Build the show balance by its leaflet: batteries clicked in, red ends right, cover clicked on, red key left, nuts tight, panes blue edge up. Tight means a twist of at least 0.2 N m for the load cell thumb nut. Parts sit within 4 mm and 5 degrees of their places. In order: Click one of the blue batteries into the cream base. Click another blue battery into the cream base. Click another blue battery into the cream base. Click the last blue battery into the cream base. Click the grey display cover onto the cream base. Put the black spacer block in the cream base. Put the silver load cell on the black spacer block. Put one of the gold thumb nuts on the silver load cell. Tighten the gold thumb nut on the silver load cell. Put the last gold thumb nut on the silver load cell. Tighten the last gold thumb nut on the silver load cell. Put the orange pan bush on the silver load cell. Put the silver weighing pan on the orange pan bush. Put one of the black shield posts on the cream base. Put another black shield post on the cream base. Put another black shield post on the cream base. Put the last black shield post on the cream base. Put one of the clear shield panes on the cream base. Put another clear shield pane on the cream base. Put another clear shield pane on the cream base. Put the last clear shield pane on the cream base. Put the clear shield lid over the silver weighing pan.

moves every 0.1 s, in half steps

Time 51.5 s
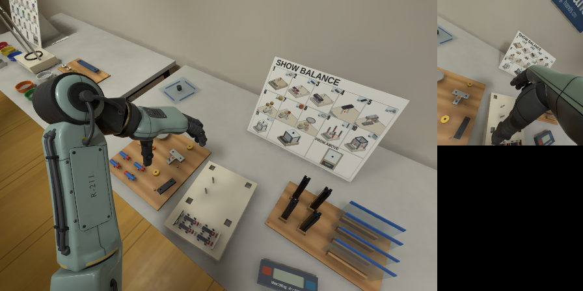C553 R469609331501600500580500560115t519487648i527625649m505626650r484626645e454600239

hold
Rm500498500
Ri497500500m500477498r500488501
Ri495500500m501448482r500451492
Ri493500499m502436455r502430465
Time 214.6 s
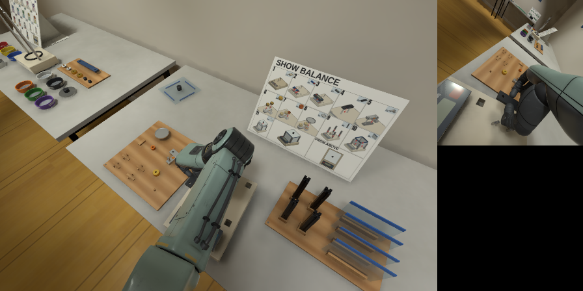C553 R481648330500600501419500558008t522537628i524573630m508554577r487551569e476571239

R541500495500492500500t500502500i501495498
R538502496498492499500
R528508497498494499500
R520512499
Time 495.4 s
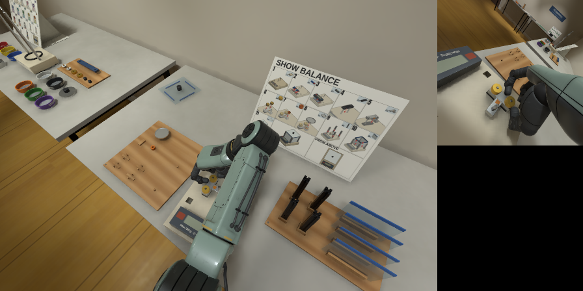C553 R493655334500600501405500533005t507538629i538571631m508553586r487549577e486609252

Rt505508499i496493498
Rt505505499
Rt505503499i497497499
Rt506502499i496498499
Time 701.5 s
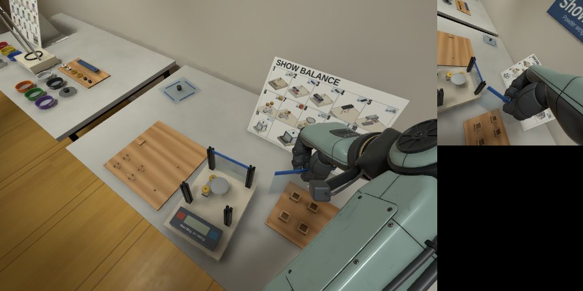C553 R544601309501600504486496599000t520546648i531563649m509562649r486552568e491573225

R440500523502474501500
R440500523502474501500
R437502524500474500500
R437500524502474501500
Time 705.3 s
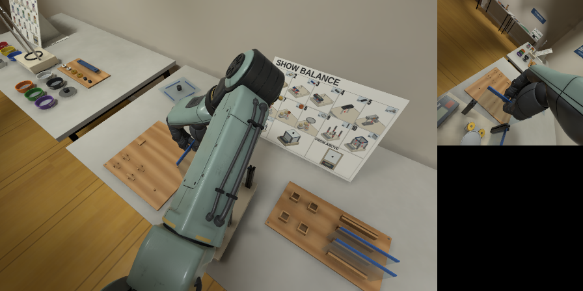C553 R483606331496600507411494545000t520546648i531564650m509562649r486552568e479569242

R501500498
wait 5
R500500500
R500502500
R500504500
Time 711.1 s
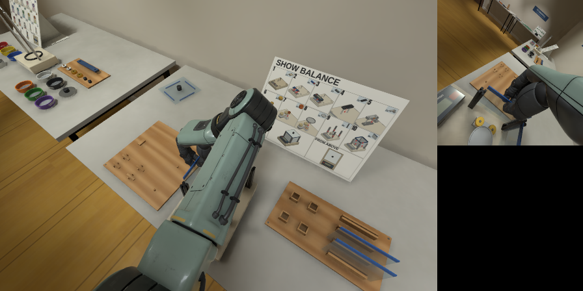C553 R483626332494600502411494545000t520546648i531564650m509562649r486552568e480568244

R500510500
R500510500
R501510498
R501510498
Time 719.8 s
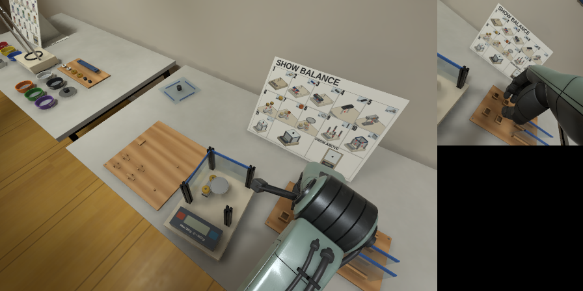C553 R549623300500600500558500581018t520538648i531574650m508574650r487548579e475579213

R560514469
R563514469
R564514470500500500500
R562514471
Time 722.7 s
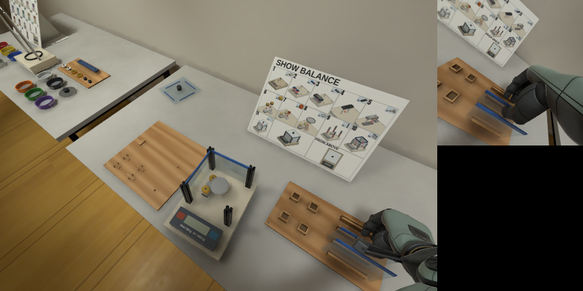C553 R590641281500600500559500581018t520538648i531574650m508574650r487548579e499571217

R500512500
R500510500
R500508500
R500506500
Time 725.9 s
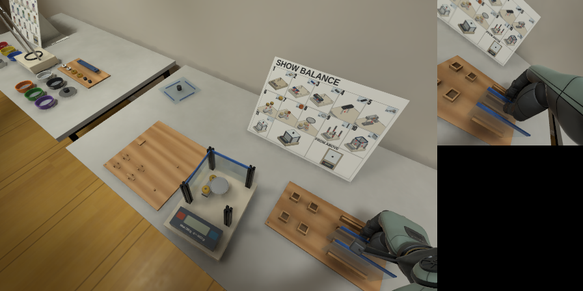C553 R590643281501600500559500581000t519546648i530563650m508563649r486552568e499571217

R500488500
R500484500
R500478500
R500474500
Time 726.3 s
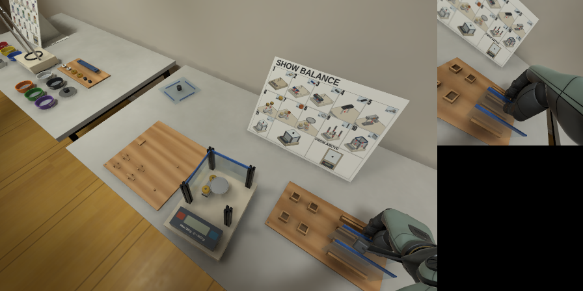C553 R590640281501600500559499581000t519546648i530563650m508563649r486552568e499571217

R498482499
R500492500
hold
hold
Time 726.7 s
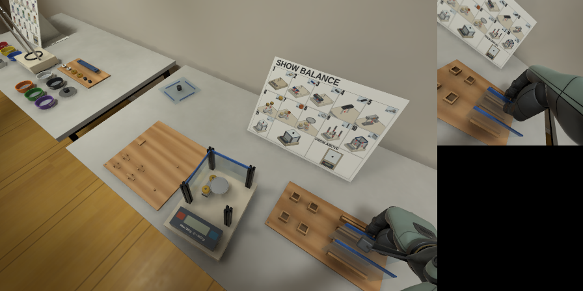C553 R590637281501600500559500581000t519546648i530562650m508563649r486552568e499572217

R500490500
R500480500
R500468500
R500458500
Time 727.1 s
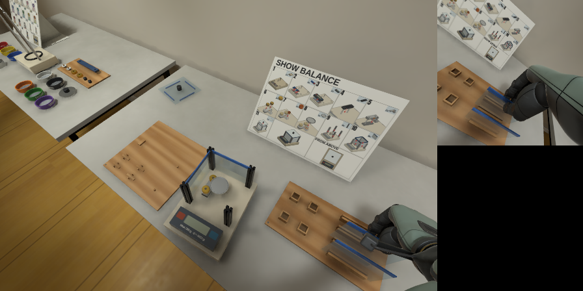C553 R590633281501600500559499581000t519546648i530562650m508563649r486552568e498572217

R500446500
R498438499
R497438501
R493442503
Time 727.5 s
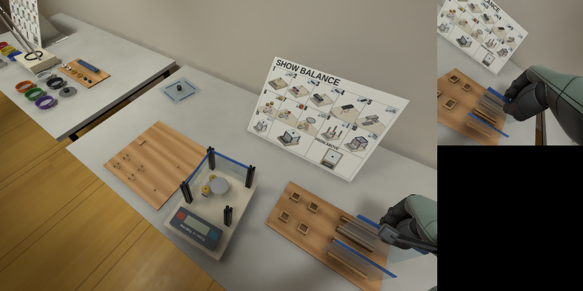C553 R590620281501600500559499581000t519546648i530562650m508563649r486552568e498572217

R483454508500490500500
R474466512500480500500
R464476515500474500500
R459480516502474501500
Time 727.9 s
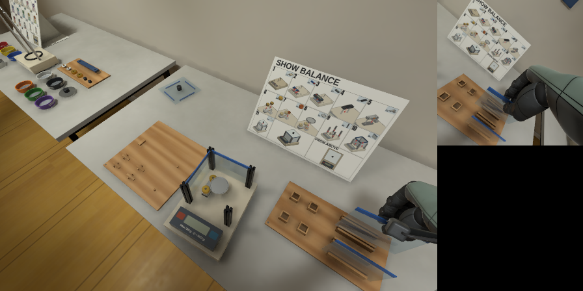C553 R584612284502600500548499588000t519546648i530562650m508563649r486552568e498572217

R459482516502474501500
R459482516502474501500
R459484516502472501500
R459484519499472502500
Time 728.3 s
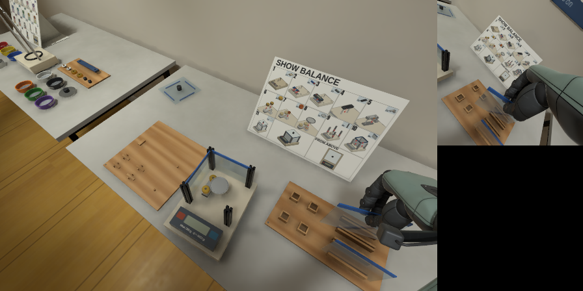C553 R576608287502600502532498595000t519546648i530562650m508563649r486552568e496573217

R459482519499474502500
R460480517502474501500
R457482515502474501500
R456482517502474501500
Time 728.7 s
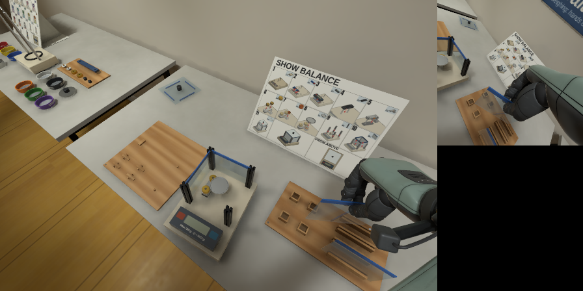C553 R567604291501600502512498599000t519546648i530562650m508563649r486552568e496573219

R458484518502474501500
R460488517502474501500
R460494517502472501500
R459498516502472501500
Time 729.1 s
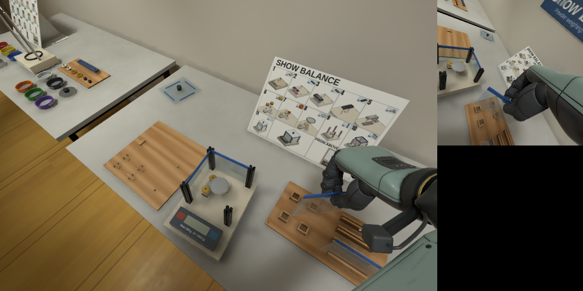C553 R556601295501600504489496599000t519546648i530562650m508563649r486552568e495572220

R459498516500474500500
R459500516500474500500
R459500519502474501500
R459500519502474501500
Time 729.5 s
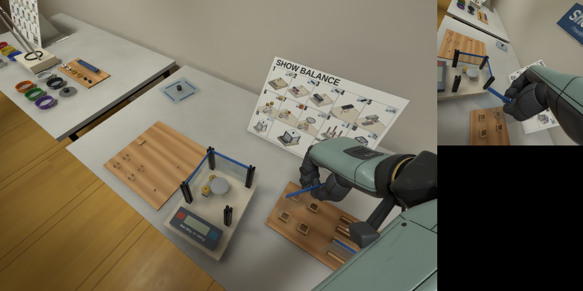C553 R547601299501600505469496595000t519546648i530562650m508563649r486552568e494572222

R459500516502474501500
R459500516502474501500
R458500518500474500500
R458498518500474500500
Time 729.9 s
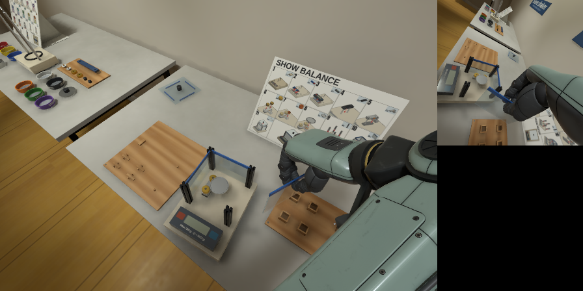C553 R538601303500600505450495587000t519546648i530562650m508563649r486552568e493572225

R459498516502474501500
R460500517502474501500
R460500517500474500500
R460500517500474500500
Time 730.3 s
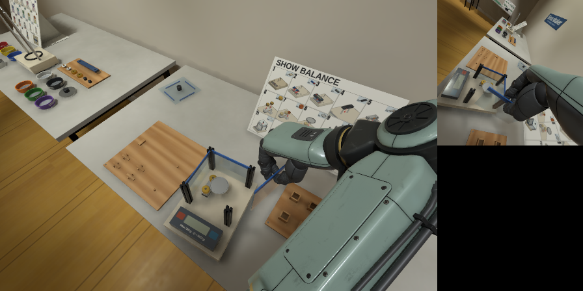C553 R528601307499600506434495575000t519546648i530562650m508563649r486552568e493571229

R458500518502474501500
R458500518502474501500
R459500516502474501500
R461500516502474501500
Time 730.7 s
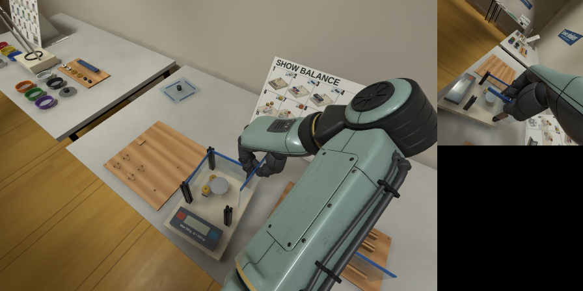C553 R520602311498600506421494562000t519546648i530562650m508563649r486552568e491570233

R468502513500478500500
R475506510500482500500
R484510506
R493512503t501516494i499492497r500500499
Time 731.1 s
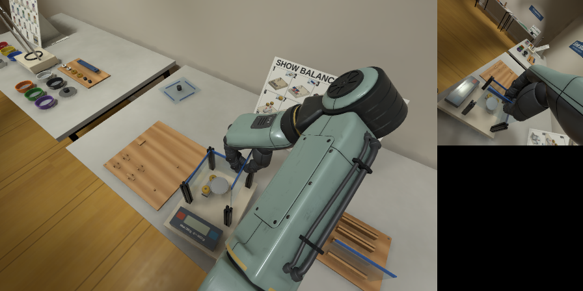C553 R513603314497600506413494548000t519546648i530562650m508563649r486552568e491569236

R498508499
hold
R500500500
hold
hold
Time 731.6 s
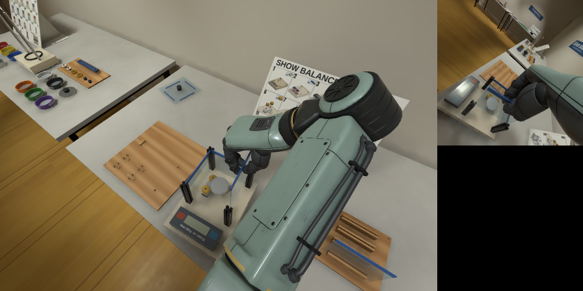C553 R513604313497600506413494549000t519546648i531562650m508563649r486552567e490569235

R500500500503500499500
R498502499506504499500
R497504498506506499500
R497504498506504499500
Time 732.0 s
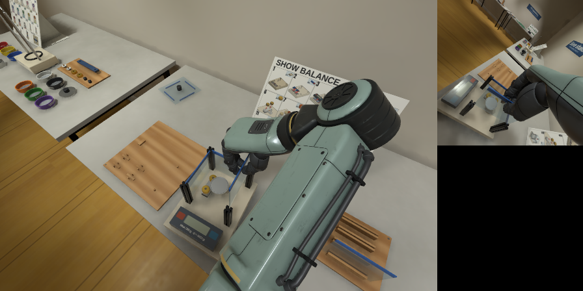C553 R513605313498600509414493551000t519546648i531562650m508563649r486552567e489570233

R500504500
R500506500
R500506500
R500504500
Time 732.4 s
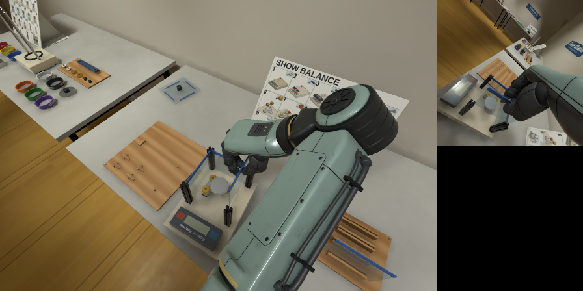C553 R513606314498599511414493551000t519546648i531562650m508563649r486552567e488571232

R500502500
hold
hold
R500500500500502500500
R500502500
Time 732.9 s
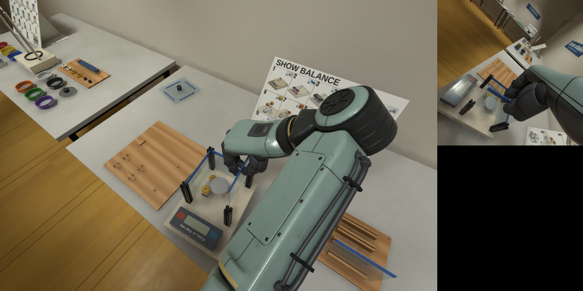C553 R513606314498599511415493552000t519546648i531562650m508563649r486552567e488571232

R500502500500502500500
hold
R500500500
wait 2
R501500498
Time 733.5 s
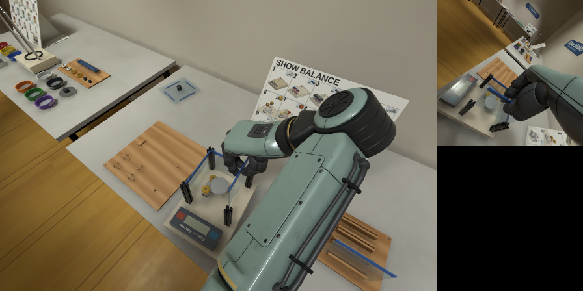C553 R513607314498599511415493552000t519546648i531562650m508563649r486552567e488571232

R501502498
hold
R500502500
R500504500t502516494
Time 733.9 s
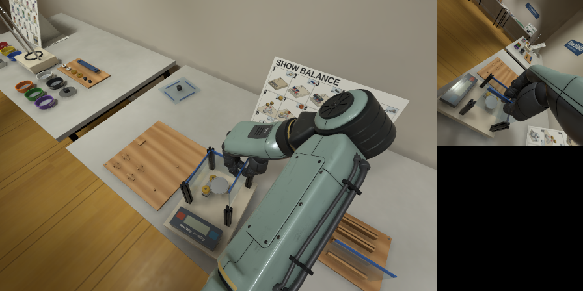C553 R513607313498599511415493552000t519546648i531562650m508563649r486552567e488571232

hold
R498502499
R498502499
hold
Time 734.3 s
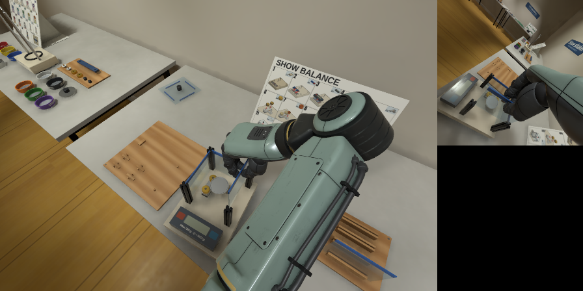C553 R513608313498599511415493552000t519546648i531562650m508563649r486552567e488571232

R500502500
R498502499
R498502499
R500502500
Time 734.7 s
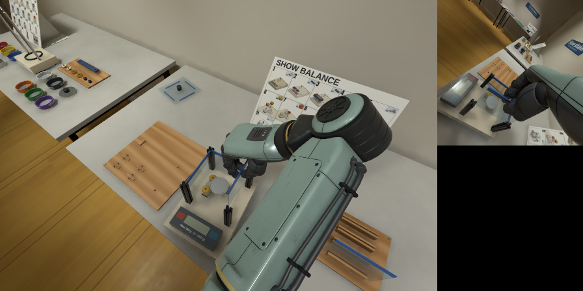C553 R512608313498599511415493552000t519546648i531562650m508563649r486552567e487572231

hold
R500502500
R500504500
hold
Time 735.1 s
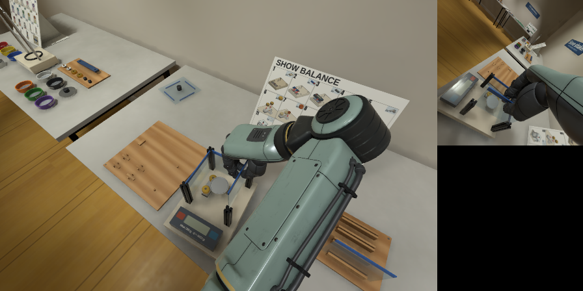C553 R512609313498599511415493552000t519546648i531562650m508563649r486552567e487572231

R501502498
R501504498
R498504499
R498502499
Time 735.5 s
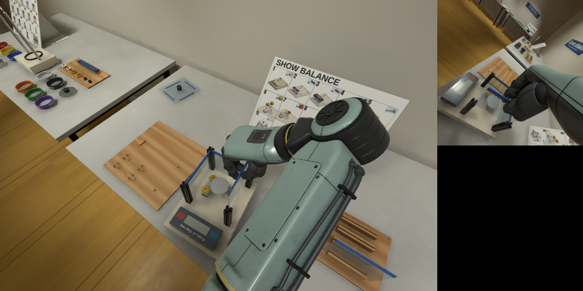C553 R512610313498599511415493552000t519546648i531562650m508563649r486552567e487572231

hold
hold
R502502501
R502506504499500502500
R502508504496500502500
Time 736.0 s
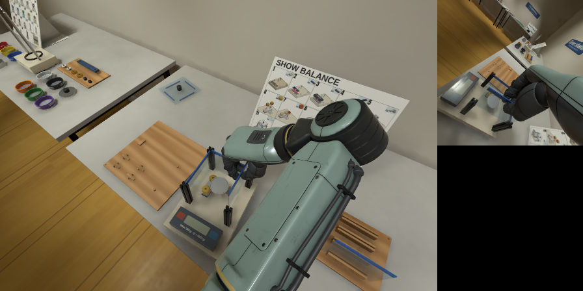C553 R513611313498599510415493552000t519546648i531562650m508563649r486552567e488571232

R502508504t503516495i497491497m500492496
R502510504497500501500
R502510504497500501500
R502510504497500501500
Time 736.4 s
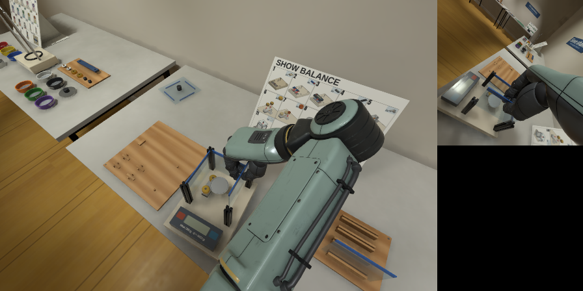C553 R513613314497600508415493552000t520546648i531562650m509563649r486552567e489571233

R502510504498500503500
R502510501499500502500
R502510501
R500510500
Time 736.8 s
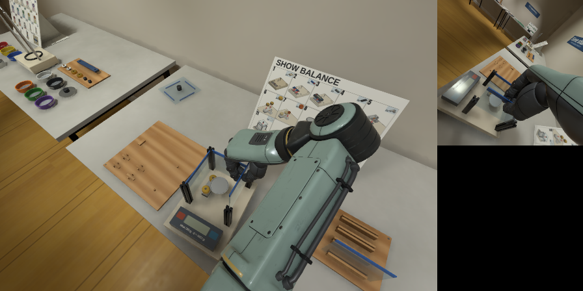C553 R513615315496600507415493552000t520546648i531562650m509563649r486552567e489570234

R500510500
R501512498
R501510498
R500510500
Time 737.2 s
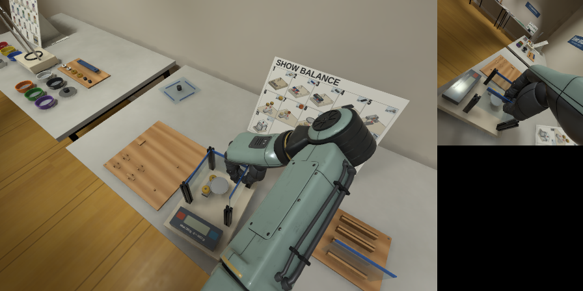C553 R513618314496600506415493552000t520546648i531562650m509563649r486552567e489570234

R500510500
R500510500
R500510500
R500510500
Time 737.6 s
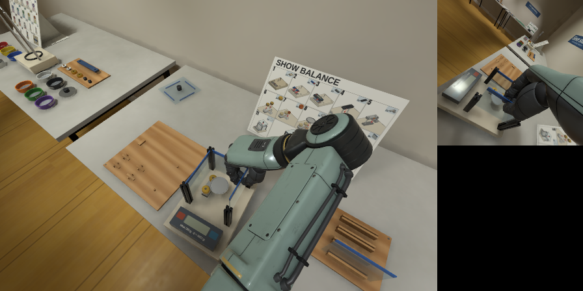C553 R513620315496600507415493552000t520546648i531562650m509563649r486552567e489570234

R500510500
R500510500
R500510500
R500512500
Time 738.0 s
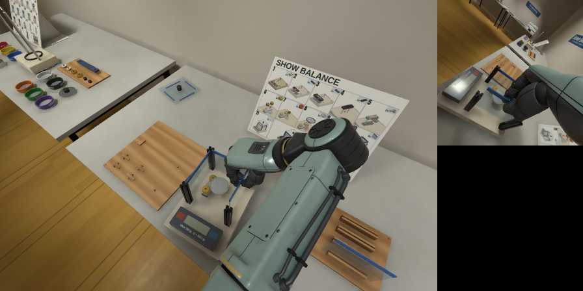C553 R513622315496600507415493552000t520546648i531562650m509563649r486552567e489570234

R500512500
R498510499
R498510499
R500510500
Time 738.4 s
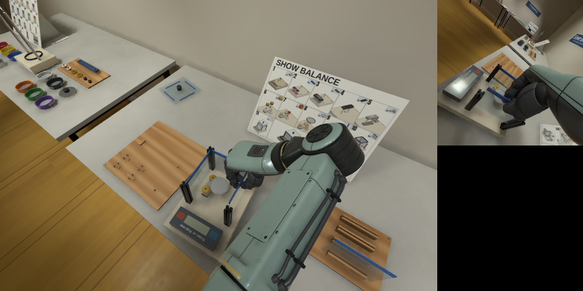C553 R513625314496600507415493552000t520546648i531562650m509563649r486552567e489570233

R500510500
R500510500
R500510500
R500510500
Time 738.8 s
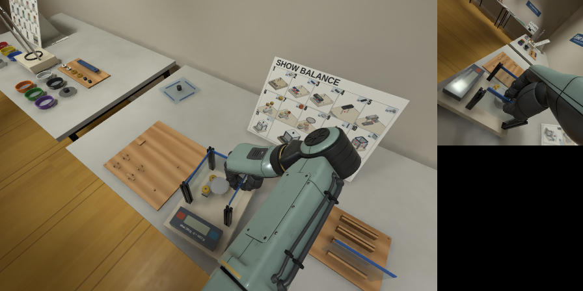C553 R513628315496600507415493552000t520546648i531562650m509563649r486552567e489570233

R500510500
R500510500
R500510500
R500510500
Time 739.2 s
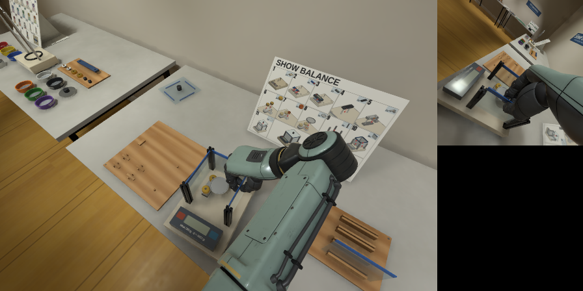C553 R513630315496600507415493552000t520546648i531562650m509563649r486552567e489570233

R500510500
R500510500
R500510500
R501510498
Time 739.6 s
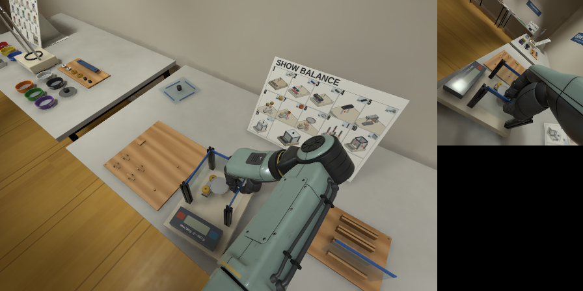C553 R513633315496600507415493552000t520546648i531562650m509563649r486552567e489570234

R501508498
R500506500
R502506501
R500506500
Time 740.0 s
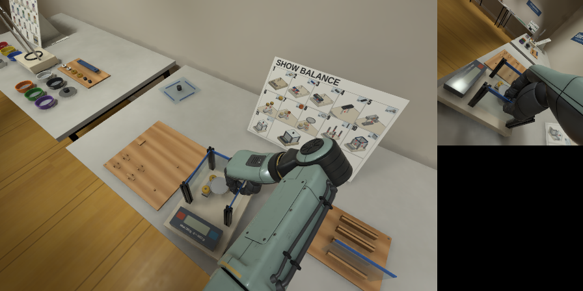C553 R513634314496600507415493552000t520546648i531562650m509563649r486552567e489570234

R500504500
R500502500
R500502500
R500504500
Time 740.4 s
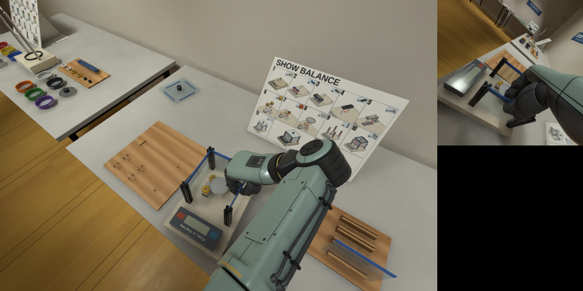C553 R513635315496600507415493552000t520546648i531562650m509563649r486552567e489570234

R500504500
R500506500
R500500500
hold
hold
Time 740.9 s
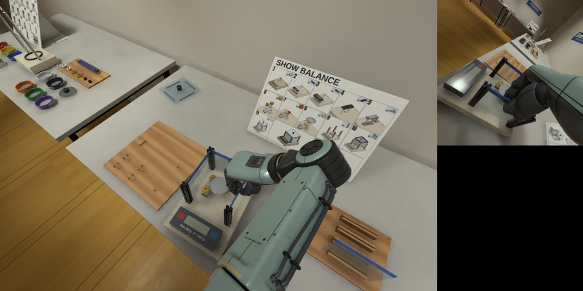C553 R513635315496600507415493552000t520546648i531562650m509563649r486552567e489570234

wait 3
Rt501509497i499496498m499495498
Rt500501500i500499500m500499500
Rt500499500i500501500m500501500
hold
Rt500499500i500501500m500501500
Ri500501500m500501500
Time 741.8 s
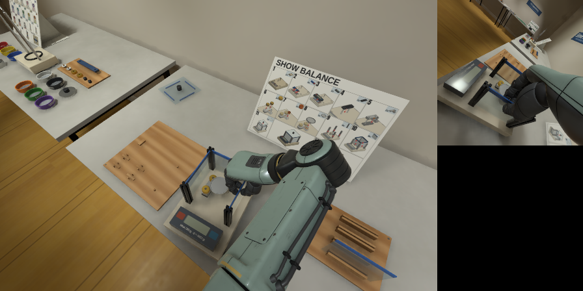C553 R513635315496600507415493552002t520544648i531564650m509565650r486552567e489570234

Rt500496500i500505500m500505500
Rt500491499i500512500m500509499r500498505
Rt500493500i500509500m500508500r500498506
Rt500497500r500500508
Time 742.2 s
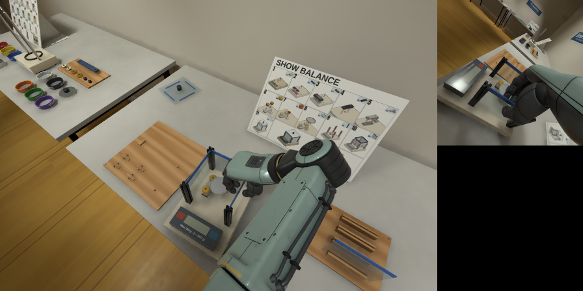C553 R513635315496600507415493552017t519537648i531573650m509573649r487550571e489570234

Rt500501501m499502501r500499507
Rr500499506
hold
hold
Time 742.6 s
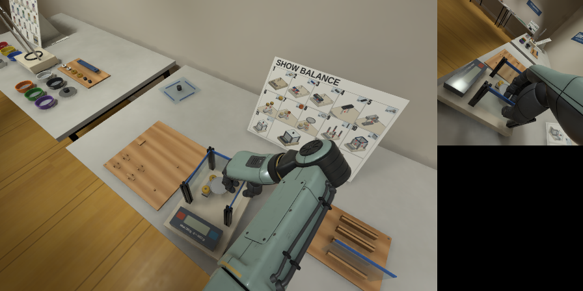C553 R513635315496600507415493552018t519538649i531574650m508574650r487549579e489570234

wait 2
R500496500
R500490500
R501486498
R501482498
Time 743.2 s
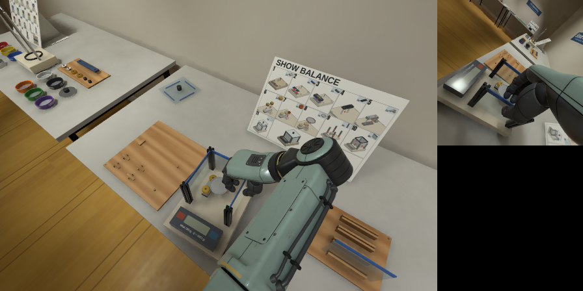C553 R513633314496600507415493552018t519538649i531574650m508574650r487549579e489570234

R500476500
R499472502
R499472502
R500474500
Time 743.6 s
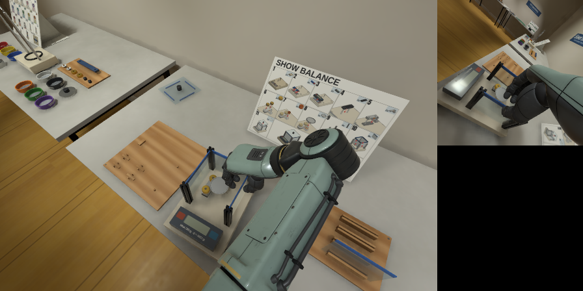C553 R513627315496600507415493552018t519538649i531574650m508574650r487549579e489570233

R500484500
R500494500
hold
hold
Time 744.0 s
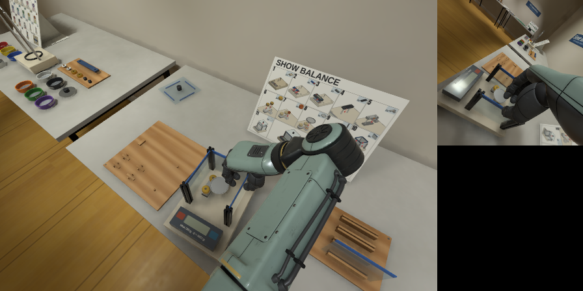C553 R513625315496600507415493552018t519538649i531574650m508574650r487549579e489570233

R504500498499504502500
R509498494499510502500
R514498490500516500500
R516498489498520499500
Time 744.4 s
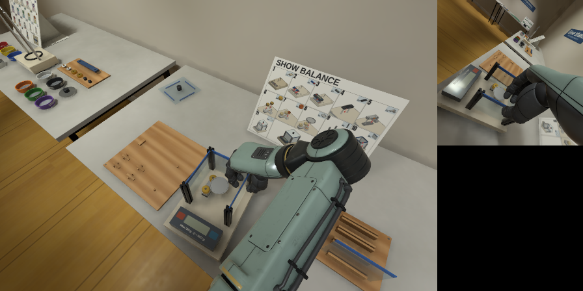C553 R516625313496600506420493560018t519538649i531574650m508574650r487549579e489571232

R521498485498526499500
R527498484500530500500
R528500482499530502500
R529498485497530501500
